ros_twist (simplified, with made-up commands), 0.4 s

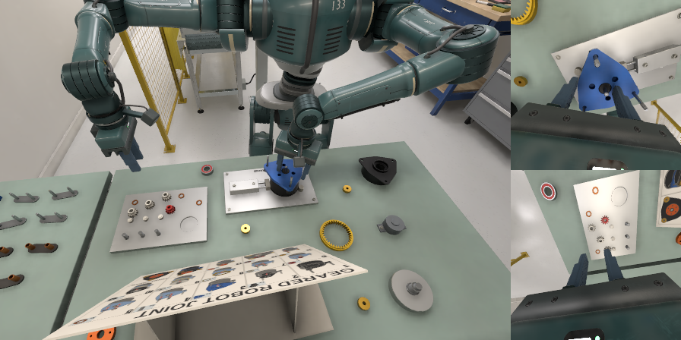R 451 -428 192, 1 0 -100, 98 21 1, 30. L 382 -35 88, -2 -6 -100, -35 -93 6, 64. Base. Camera 825 -119 605, -65 -3 -76, -4 100 -1

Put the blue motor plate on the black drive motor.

right_twist: {linear: {x: 0.000, y: 0.000, z: 0.000}, angular: {x: 0.00, y: 0.00, z: 0.00}}
right_gripper: {position: 0.030}
left_twist: {linear: {x: 0.001, y: 0.001, z: -0.003}, angular: {x: 0.01, y: -0.01, z: 0.00}}
left_gripper: {position: 0.073}
cmd_vel: {linear: {x: 0.000, y: 0.000}, angular: {z: 0.000}}
